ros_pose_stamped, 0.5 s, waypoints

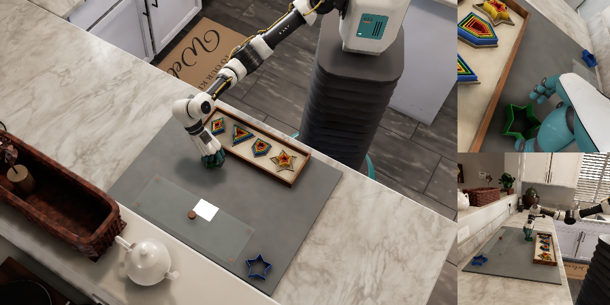R 480 -487 54, 0 0 -100, 53 85 0, 65, tips 15 7 124, 24 87 125, 6 87 125, -10 40 66, -21 39 60. Base. Camera 1430 -257 1642, -52 -9 -85, -18 98 1
pose: {position: {x: 0.4799, y: -0.4866, z: 0.0539}, orientation: {x: 0.276, y: 0.961, z: -0.001, w: 0.003}}
gripper: {position: 0.0647}
thumb: {thumb_x: 0.0152, thumb_y: 0.0071, thumb_z: 0.1244}
index: {index_x: 0.0236, index_y: 0.0868, index_z: 0.1255}
middle: {middle_x: 0.0059, middle_y: 0.0868, middle_z: 0.1254}
ring: {ring_x: -0.0101, ring_y: 0.0402, ring_z: 0.0656}
little: {little_x: -0.0210, little_y: 0.0390, little_z: 0.0599}
base: {forward: 0.0000, left: 0.0000, turn_left: 0.000}

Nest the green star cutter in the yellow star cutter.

pose: {position: {x: 0.4802, y: -0.4859, z: 0.0381}, orientation: {x: 0.276, y: 0.961, z: -0.001, w: 0.002}}
gripper: {position: 0.0518}
thumb: {thumb_x: 0.0153, thumb_y: 0.0139, thumb_z: 0.1245}
index: {index_x: 0.0236, index_y: 0.0824, index_z: 0.1255}
middle: {middle_x: 0.0060, middle_y: 0.0825, middle_z: 0.1255}
ring: {ring_x: -0.0100, ring_y: 0.0402, ring_z: 0.0662}
little: {little_x: -0.0210, little_y: 0.0390, little_z: 0.0589}
base: {forward: 0.0001, left: 0.0000, turn_left: 0.000}
